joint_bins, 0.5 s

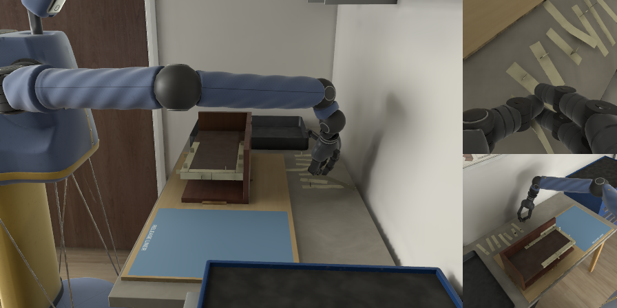R joints 96 22 -106 55 -57 40 91, 1030 -63 87, 0 57 -82, 72 57 40, 0, tips 0 -7 176, 15 3 178, -15 5 178. Torso joints 609. Base. Camera 815 -1462 649, -6 94 -34, 100 7 0

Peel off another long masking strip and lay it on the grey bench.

120 139 132 150 138 113 136 0 128 128 128 128 128 128 128 128 128 127 128 128 128
